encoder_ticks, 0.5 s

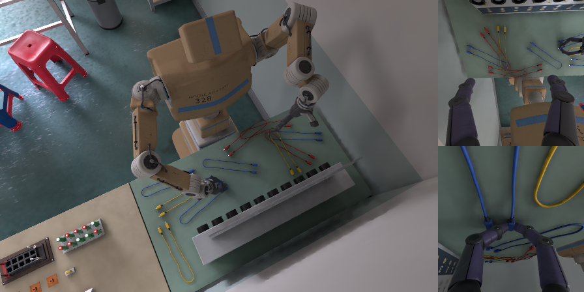R joints 94 26 -126 83 -33 26 -40, 410 -136 816, -13 48 -87, -97 -25 0, 6, tips 0 -12 145, 0 11 146. L joints 159 2 -146 83 -54 73 -111, 394 193 1197, 0 0 -100, 0 -100 0, 126, tips 0 75 146, 0 -74 147. Torso joints 487. Base. Camera 663 -278 2144, -31 16 -94, 45 89 1
3113,2345,618,2996,1674,2348,1596,6,0,-12,145,0,11,146,3861,2072,385,2990,1438,2877,784,126,0,75,146,0,-74,147,487,0,0,2048

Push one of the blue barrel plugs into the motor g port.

3126,2350,622,3006,1665,2352,1600,0,0,0,140,0,-7,138,3862,2072,386,2991,1437,2876,785,126,0,75,146,0,-74,147,487,0,0,2048
